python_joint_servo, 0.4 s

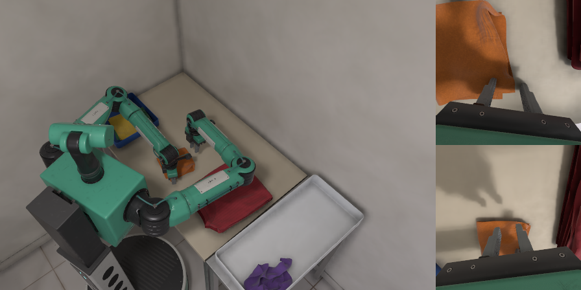R joints 81 24 -90 92 -91 87 86, 577 -53 90, -11 4 -99, -31 -95 0, 30. L joints 86 11 -111 112 -104 74 -122, 411 -31 14, 4 3 -100, -72 -70 -5, 47. Torso joints 640. Base. Camera -300 -748 1543, 52 33 -79, 53 -85 0
right.servo_j([1.420, 0.420, -1.573, 1.602, -1.597, 1.519, 1.498])
right.gripper.move(0.030)
left.servo_j([1.493, 0.190, -1.931, 1.951, -1.820, 1.297, -2.124])
left.gripper.move(0.047)
torso.move(0.640)
base.move(0.000, 0.000, 0.000)

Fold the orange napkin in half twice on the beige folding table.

right.servo_j([1.421, 0.420, -1.572, 1.601, -1.596, 1.519, 1.497])
left.servo_j([1.488, 0.198, -1.938, 1.942, -1.824, 1.289, -2.137])
left.gripper.move(0.039)
